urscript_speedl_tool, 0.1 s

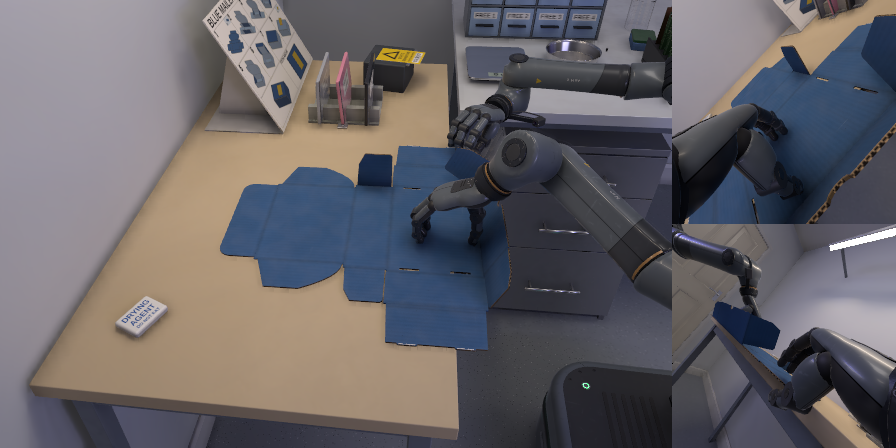R 269 691 1095, -51 64 -57, -44 -77 -47, 36, tips 17 20 124, 26 73 125, 6 73 124, -15 74 121. L 185 681 811, -1 100 0, 93 1 -36, 70, tips 15 -4 123, 28 -90 124, 6 -92 124, -17 -91 121. Base. Camera 699, -2 63 78, 100 3 0

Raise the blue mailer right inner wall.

speedl(in_tool([-0.028, 0.047, 0.056, 0.00, 0.00, 0.00]), a=5) # right
rq_move(158) # right
set_thumb([0.000, 0.000, 0.000]) # right
set_index([0.000, 0.000, 0.000]) # right
set_middle([0.000, 0.000, 0.000]) # right
set_ring([0.000, 0.000, 0.000]) # right
speedl(in_tool([0.000, 0.000, 0.000, 0.00, 0.00, 0.00]), a=5) # left
rq_move(68) # left
set_thumb([0.000, 0.000, 0.000]) # left
set_index([0.000, 0.000, 0.000]) # left
set_middle([0.000, 0.000, 0.000]) # left
set_ring([0.000, 0.000, 0.000]) # left
set_base([0.000, 0.000, 0.00])
